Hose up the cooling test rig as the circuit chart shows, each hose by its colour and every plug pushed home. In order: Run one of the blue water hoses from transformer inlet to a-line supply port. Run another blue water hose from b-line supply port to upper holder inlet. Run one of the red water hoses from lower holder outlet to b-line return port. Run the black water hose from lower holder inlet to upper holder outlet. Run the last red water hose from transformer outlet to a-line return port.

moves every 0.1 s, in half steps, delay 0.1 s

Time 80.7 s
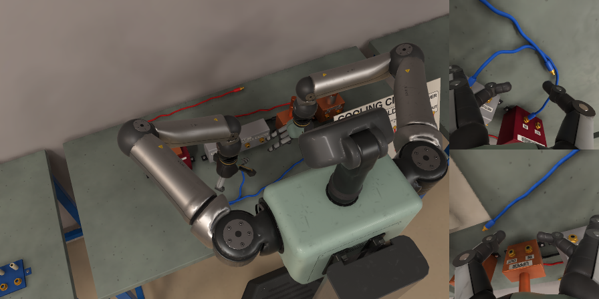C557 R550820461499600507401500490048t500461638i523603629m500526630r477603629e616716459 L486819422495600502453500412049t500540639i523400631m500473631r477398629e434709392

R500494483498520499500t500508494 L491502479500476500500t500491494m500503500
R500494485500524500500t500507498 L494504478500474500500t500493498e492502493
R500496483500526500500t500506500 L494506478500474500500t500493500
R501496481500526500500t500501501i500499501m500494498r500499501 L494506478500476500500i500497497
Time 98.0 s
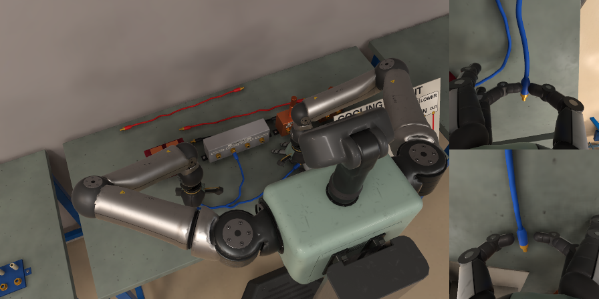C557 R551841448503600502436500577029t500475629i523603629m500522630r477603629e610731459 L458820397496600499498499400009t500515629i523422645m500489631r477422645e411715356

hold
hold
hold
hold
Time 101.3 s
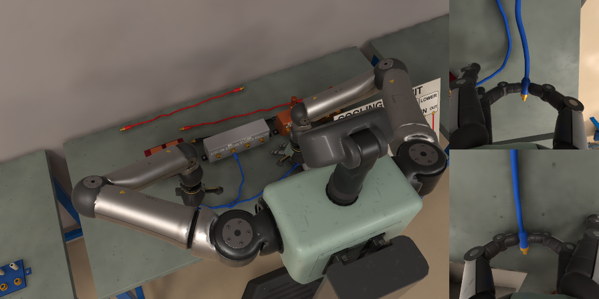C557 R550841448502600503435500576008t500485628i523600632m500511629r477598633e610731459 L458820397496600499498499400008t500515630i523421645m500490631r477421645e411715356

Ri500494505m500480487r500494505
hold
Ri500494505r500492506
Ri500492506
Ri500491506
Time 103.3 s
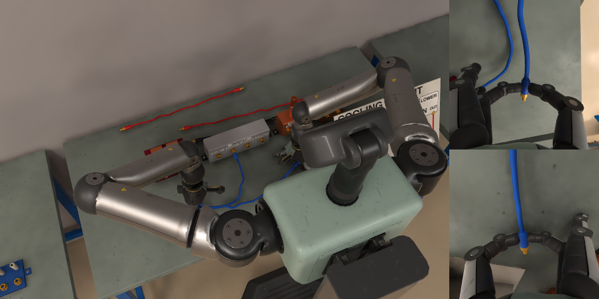C557 R550838448502600503431499573008t500485628i523587641m500511630r477589640e611729459 L460819399496600499492499400008t500515630i523422645m500490631r477422645e412715358

R501484503498484499500 L518494515500518500500
R501488503500480500500 L519496518500520500500
R503492503500480500500 L522496520501518498500
R504492506500480500500 L524496520501518498500
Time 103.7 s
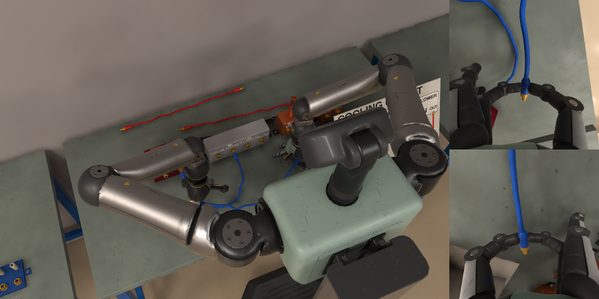C557 R550835448502600502423500563008t500485628i523584643m500511630r477589640e612727459 L463819402496600500478499402008t500515630i523422645m500490631r477422645e414714363

R505492509500478500500 L524498522500520500500
R505492509500476500500 L525498523500520500500
R505492510500476500500e496486500 L527496525500520500500
R505494510500476500500 L527496525500520500500e520492536
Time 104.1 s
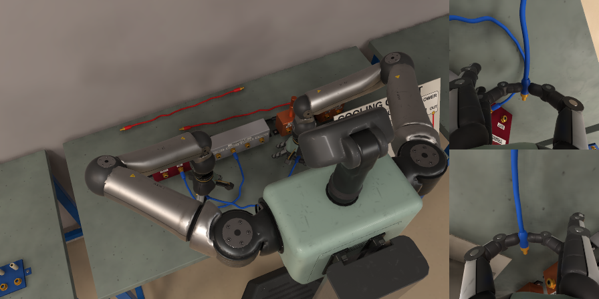C557 R551833450501600503413500549008t500485628i523584643m500511630r477589640e613725460 L468818408497600501464499407008t500515630i523422645m500490631r477422645e417714370

R502494512500476500500 L525496523500522500500
R502494512500476500500 L525496523502520501500
R504494512502476501500 L525498525502520501500
R503496514502476501500 L524498527500520500500
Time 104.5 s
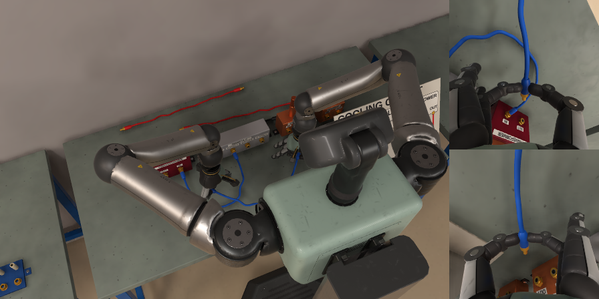C557 R551832453501600503405500532008t500485628i523584643m500511630r477589640e613722460 L474818414496600501450499414008t500515630i523422645m500490631r477422645e421713377

R502496516500476500500 L525498529501520498500
R502496516500476500500 L526498527501522498500
R503498514500476500500 L525500525500522500500
R501498513500478500500 L527500524500520500500
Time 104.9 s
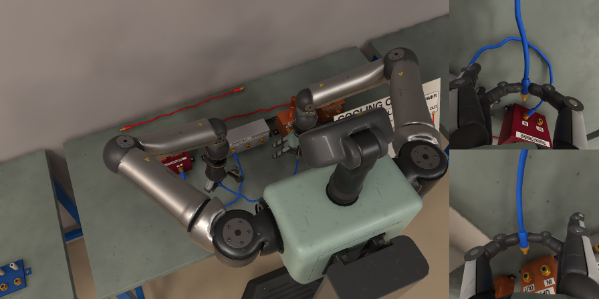C557 R552832457500600503401500514008t500485628i523584643m500511630r477589640e614721460 L479818420497600502436500423008t500515630i523422645m500490631r477422645e426713384

R500498515500478500500 L528500526500520500500e528496532
R500500515500478500500 L527500525500522500500
R500500515502478501500 L525498523500522500500
R498500516502478501500 L525498523500522500500
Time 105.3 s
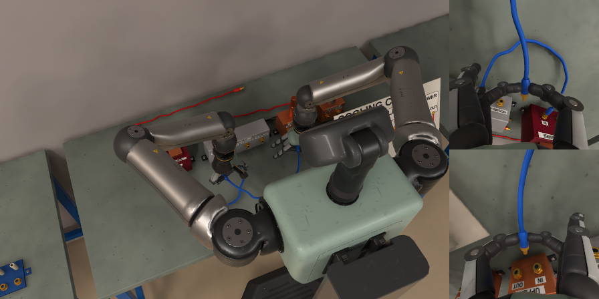C557 R552832461500600503400500496008t500485628i523584643m500511630r477589640e614719460 L485818426497600502425499434008t500515630i523422645m500490631r477422645e432712390

R496498520500478500500 L527498525502522501500
R496500520500480500500 L527498525503522499500
R497500518500480500500 L524498527501520498500
R498500516500482500500 L522500521500518500500
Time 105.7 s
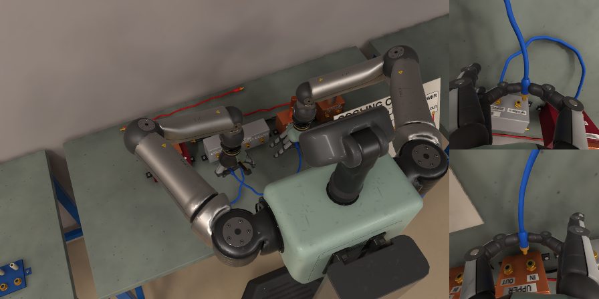C557 R551832465499600503402500480008t500485628i523584643m500511630r477589640e613719460 L490818432498600503415500448008t500515630i523422645m500490631r477422645e437712395

R499500514500486500500e490494503 L519502516500516500500
R499500513502488501500 L516500513500514500500
R499500508502490501500 L512500509500510500500
R499500504 L507500505500506500500
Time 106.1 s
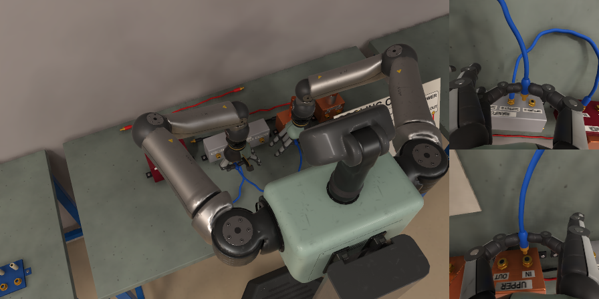C557 R551833469498600503405499468008t500485628i523584643m500511630r477589640e612718460 L495819437498600503409500459008t500515630i523422645m500490631r477422645e442712399

R499498504500498500500 L506498502500504500500
hold
hold
hold
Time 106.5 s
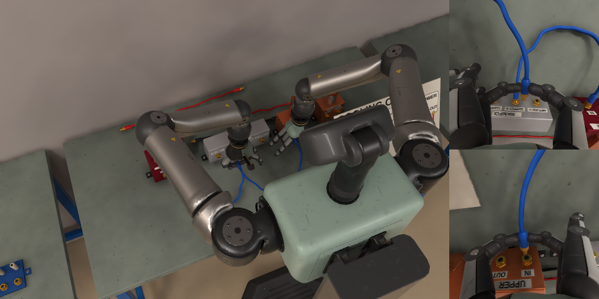C557 R550833470498600503406499466008t500485628i523584643m500511630r477589640e612718460 L496819438498600502407499462008t500515630i523422645m500490631r477422645e443712400

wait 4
L497498497
hold
hold
hold
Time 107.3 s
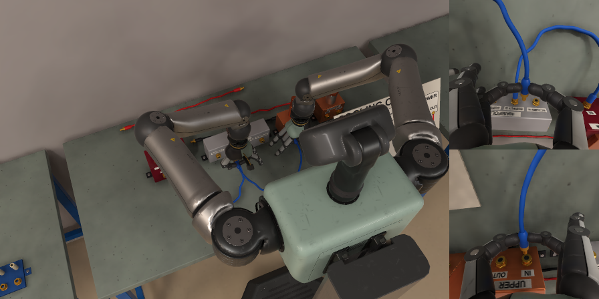C557 R550833470498600503406499466008t500485628i523584643m500511630r477589640e612718460 L496819438498600502407499462008t500515630i523422645m500490631r477422645e443712400

R498500499500498500500
R497500503500496500500
R496498505500496500500
R498496506
R498496506501498498500
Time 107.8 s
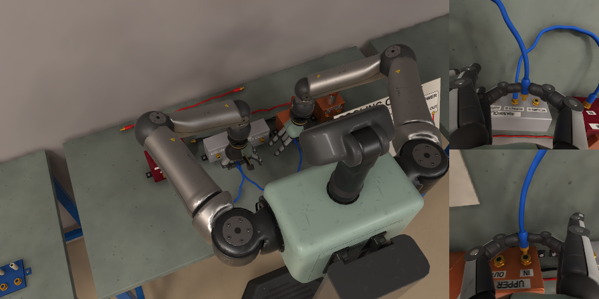C557 R550833471498600503407499464008t500485628i523584643m500511630r477589640e611718460 L496819438498600502407499462008t500515630i523422645m500490631r477422645e443712400

R498498506
R499498504
R499498504
R499498504
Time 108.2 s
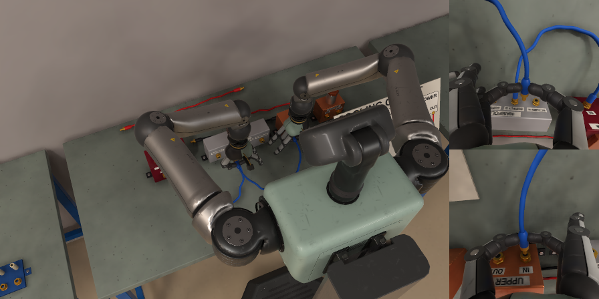C557 R549833473499600503407500463008t500485628i523584643m500511630r477589640e610718460 L496819438498600502407499462008t500515630i523422645m500490631r477422645e443712400

R499498504
R499498504
R498498506
R498498506
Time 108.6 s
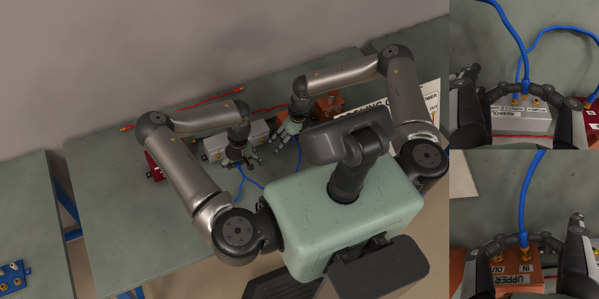C557 R549833474499600503407500463008t500485628i523584643m500511630r477589640e610718460 L496819438498600502407499462008t500515630i523422645m500490631r477422645e443712400

R498496506
R497496507
R494498509
R494498509
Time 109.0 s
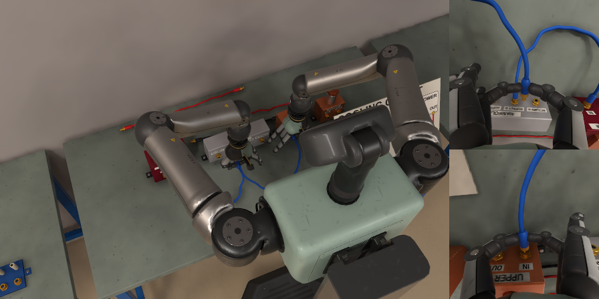C557 R549833475499600503407500463008t500485628i523584643m500511630r477589640e609718460 L496819438498600502407499462008t500515630i523422645m500490631r477422645e443712400

R494496509
R494498510
R492498514
R492496516
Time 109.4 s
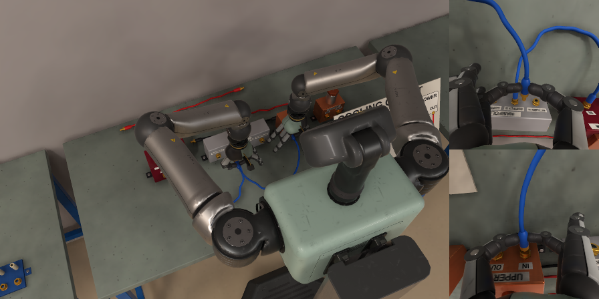C557 R548833475499600503407500463008t500485628i523584643m500511630r477589640e608718460 L496819437498600503407499462008t500515630i523422645m500490631r477422645e443712400

R491496518
R492498516
R500498500500500500500
R499498497
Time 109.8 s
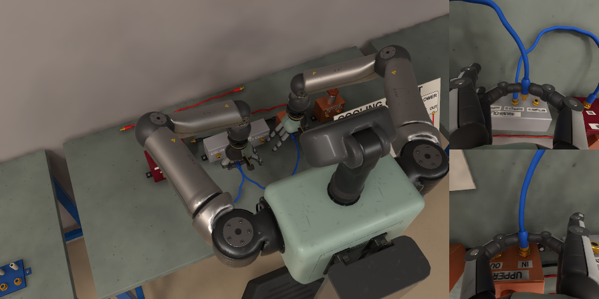C557 R548833476499600503407500463008t500485628i523584643m500511630r477589640e607718460 L496819437498600503407499462008t500515630i523422645m500490631r477422645e443712400

R498500499500500500500
hold
hold
R497498501
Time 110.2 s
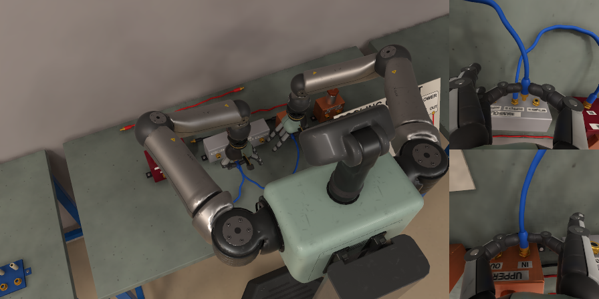C557 R548833476499600503407500463008t500485628i523584643m500511630r477589640e608718460 L496819438498600502407499462008t500515630i523422645m500490631r477422645e443712400

hold
R498498499
R499498497
R500498494
R501498492
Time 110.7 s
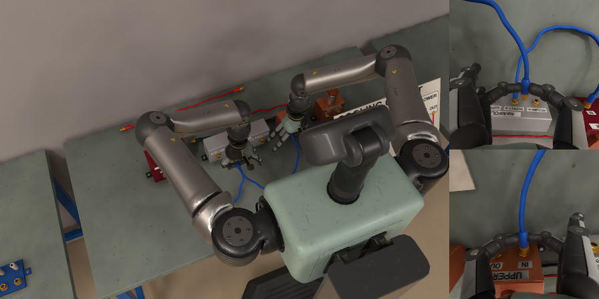C557 R548833476499600503407500463008t500485628i523584643m500511630r477589640e608718460 L496819438498600502407499462008t500515630i523422645m500490631r477422645e443712400

hold
hold
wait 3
Li500491495r500491495
Li500487493r500487493
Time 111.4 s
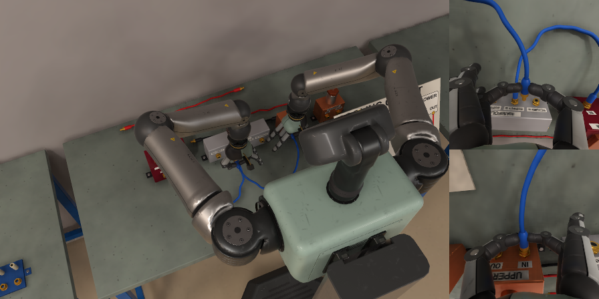C557 R548833476499600503407500463008t500485628i523584643m500511630r477589640e609718460 L496819438498600502407499462008t500515630i523422645m500490631r477422645e443712400

Li500487493r500487492
Li500487492r500487492
Li500488491r500489492
Li500488491r500489491
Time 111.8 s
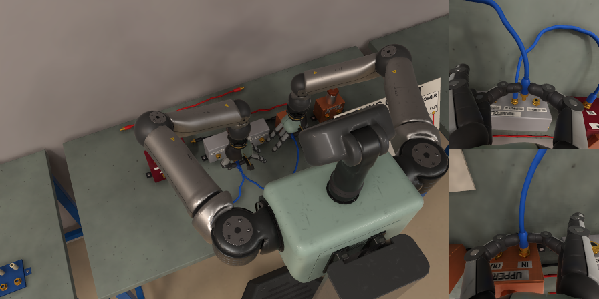C557 R548833476499600503407500463008t500485628i523584643m500511630r477589640e609718460 L496819438498600502407499462008t500515630i523406636m500490631r477406636e443712400

hold
Lr500495495
hold
hold
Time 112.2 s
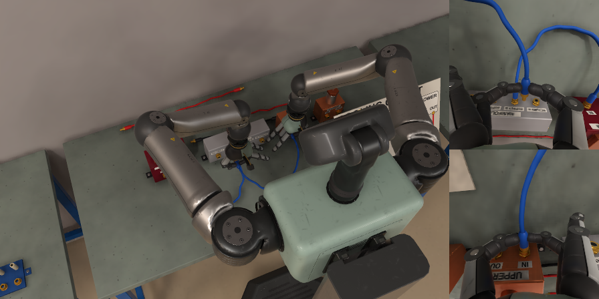C557 R548833476499600503407500463008t500485628i523584643m500511630r477589640e609718460 L496819438498600502407499462008t500515630i523396628m500490631r477398629e443712400

R501498498
hold
hold
R500498496
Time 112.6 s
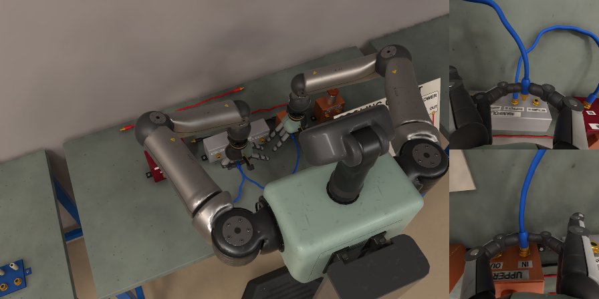C557 R548833476499600503407500463008t500485628i523584643m500511630r477589640e608718460 L496819438498600502407499462008t500515630i523396628m500490631r477397628e443712400

Rt500508496i500503498m500487493
Rt500501499i500501500m500497499
Rt500499500m500500501
Rm500500499
Rt500499500m500500499
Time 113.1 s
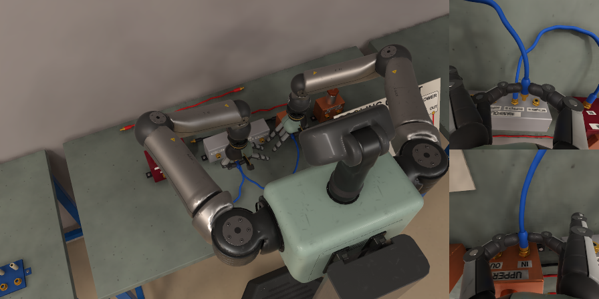C557 R548833476499600503407500463011t500483628i523584643m500512631r477589640e608718460 L496819438498600502407499462008t500515630i523396628m500490631r477397628e443712400

Ri500499501m500501499
Rt500496500i500503498m500505500r500502498
R501498498t500492501i500510494m500510500r500506495
Rt500490501i500511492m500510500r500509493
Rt500495500i500515489m500506500
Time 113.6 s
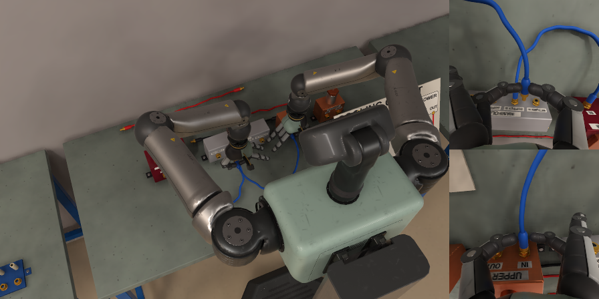C557 R548833476499600503407500463022t500479629i523588641m500518630r477589640e608718460 L496819438498600502407499462008t500515630i523396628m500490631r477397628e443712400

Rt500499500r500508494
Rr500511491
Rr500509493
Ri500504497r500509492
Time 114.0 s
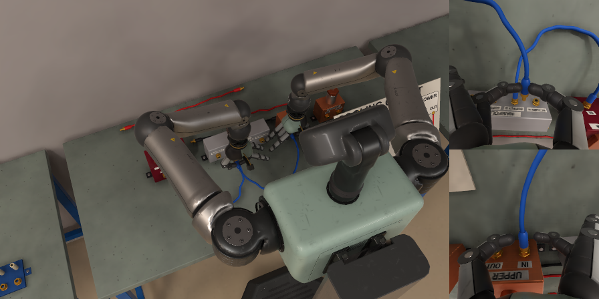C557 R548833476499600503407500463029t500476629i523599632m500522630r477596635e608718460 L496819438498600502407499462008t500515630i523396628m500490631r477397628e443712400

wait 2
Rr500506495
Ri500502498r500507494
R498496493r500507493
R500492489r500509491
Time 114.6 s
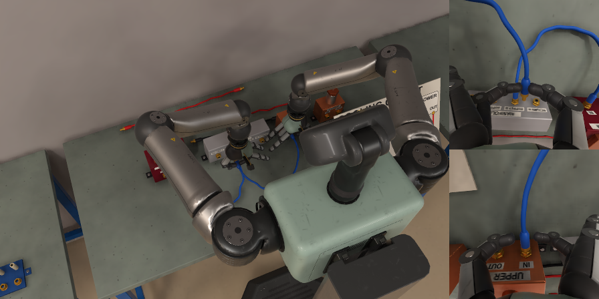C557 R549833476500600503407501463028t500476629i523601631m500522630r477598633e608718460 L496819438498600502407499462008t500515630i523396628m500490631r477397628e443712400

R498488488i500503497r500510490
R498484488 L499498497
R499480487 L501498498
R501474486r500508492
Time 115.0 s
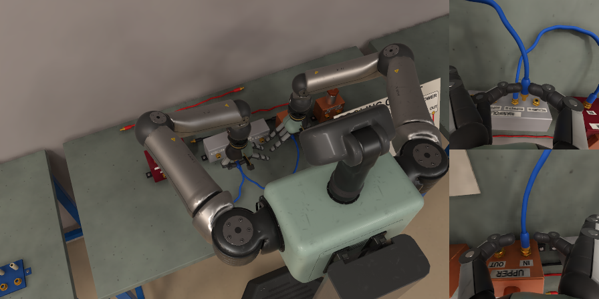C557 R549831474499600503407500463028t500476629i523601631m500522630r477601630e610717460 L496819438498600502407499462008t500515630i523396628m500490631r477397628e443712400

R504468489r500503497 L500498500
R506460490r500501499
R508452490500502500500 L503498503
R506444491499504502500r500500499 L505500504
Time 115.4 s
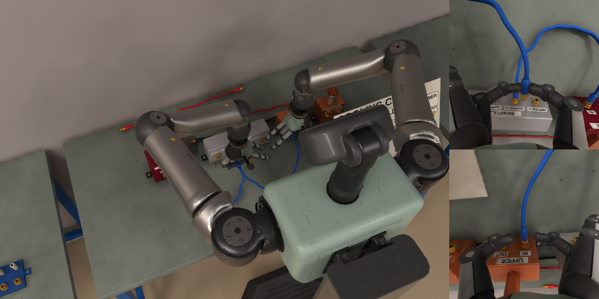C557 R550823472499600503407500463028t500476629i523601631m500522630r477603629e613714460 L496819438498600502407499462008t500515630i523396628m500490631r477397628e443712400

R504438491500506500500e515464495 L509500506501502498500
R504434491500506500500r500501499 L513500505
R504432491500508500500r500502499 L515500506502502501500
R505434493500510500500 L514502508502502501500
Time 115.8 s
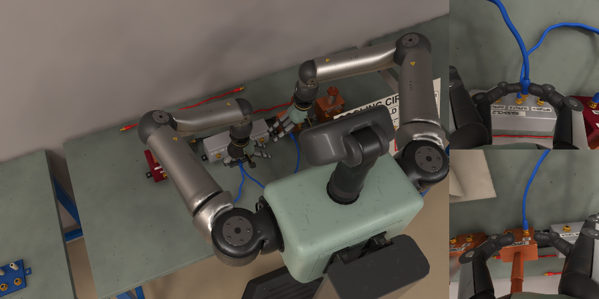C557 R551810471498600503405499467028t500476629i523601631m500522630r477600631e617706458 L498819440499600503407500463008t500515630i523396628m500490631r477397628e444713401

R507448498500510500500 L513500510
R503458499498512499500e502476494 L513500511
R501462498498514499500 L513502511
R497462497500516500500 L511504511
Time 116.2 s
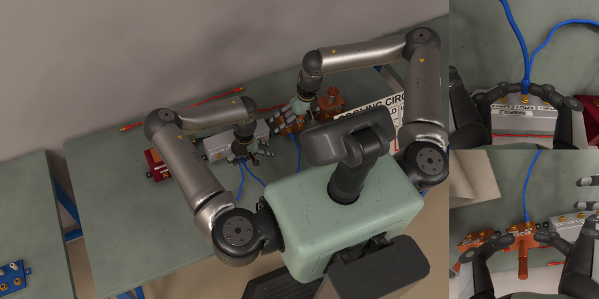C557 R552799470498600503403499476028t500476629i523601631m500522630r477602629e620700457 L501820443499600503407500464008t500515630i523396628m500490631r477397628e448713403

R497464501500518500500 L511506511
R499466504501520498500e489470496 L513508511
R500466506501522498500e488462493 L515510512
R500470506500524500500 L513512511
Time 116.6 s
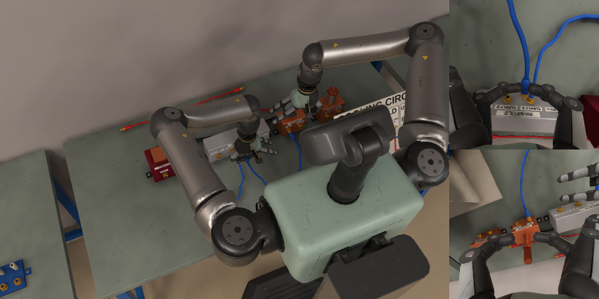C557 R551791471499600504400499490028t500476629i523601631m500522630r477602629e620695455 L504821446499600503407500464008t500515630i523396628m500490631r477397628e451715406

R502474507500526500500e495486496 L513514511
R502476507500528500500e491476494 L514514514
R498478506500532500500e488476493 L514514514
R497480507500532500500 L512514513
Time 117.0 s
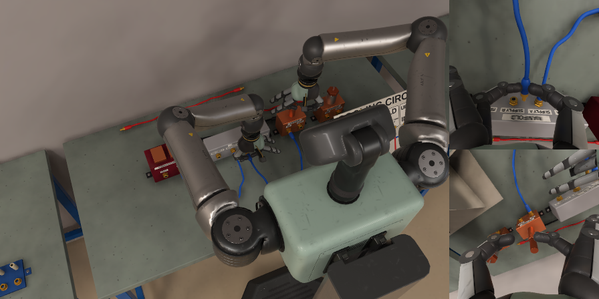C557 R552785474500600504401499512028t500476629i523601631m500522630r477603629e620689454 L507825449499600503407500464008t500515630i523396628m500490631r477397628e455717408

R497484507500528500500 L512516513
R494488509500526500500 L510514513
R495494507500522500500 L510512508
R498498506500516500500 L509508504
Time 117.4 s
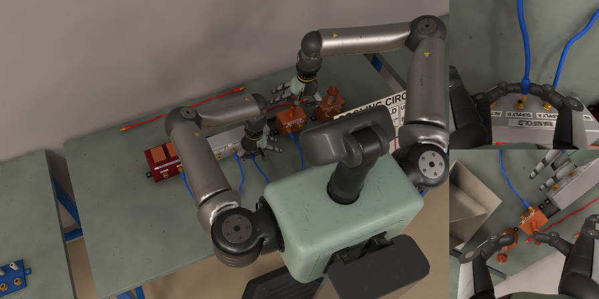C557 R551783476500600503406499533028t500476629i523601631m500522630r477603629e618688453 L510829453499600503407500464008t500515630i523396628m500490631r477397628e460720410

R499498502500510500500 L504504500
R498498499500506500500 L503502499
hold
hold
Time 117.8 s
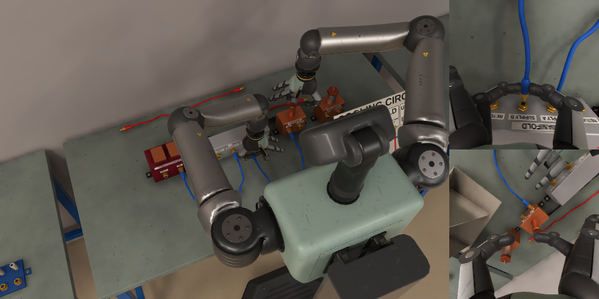C557 R551783477500600503408499540028t500476629i523601631m500522630r477603629e618688454 L511830454499600503407500464008t500515630i523396628m500490631r477397628e461721411

L499498497498500499500
hold
hold
hold
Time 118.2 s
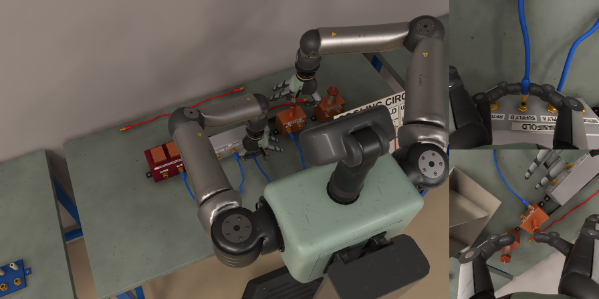C557 R551783477500600503408499539028t500476629i523601631m500522630r477603629e618688454 L511830454499600502407500464008t500515630i523396628m500490631r477397628e462722411

hold
R498496495
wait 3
L497500501
L498502506
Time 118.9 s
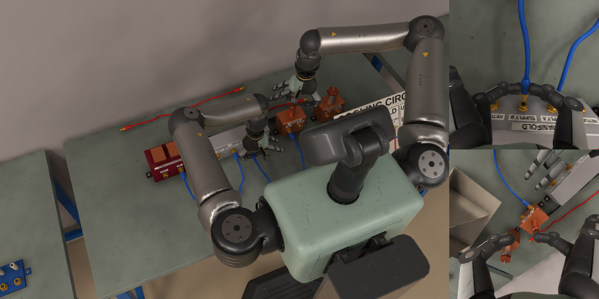C557 R551783477500600503408499539028t500476629i523601631m500522630r477603629e617688454 L511830454499600502407500464008t500515630i523396628m500490631r477397628e462722411

L497504507
L494502509
L494500509
L496498505
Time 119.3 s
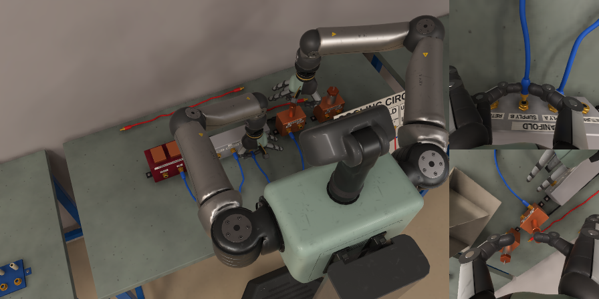C557 R551783477500600503408499539028t500476629i523601631m500522630r477603629e617688454 L510831456499600502407500464008t500515630i523396628m500490631r477397628e462722411

L497498503
L497498503
L497498503
L497498503
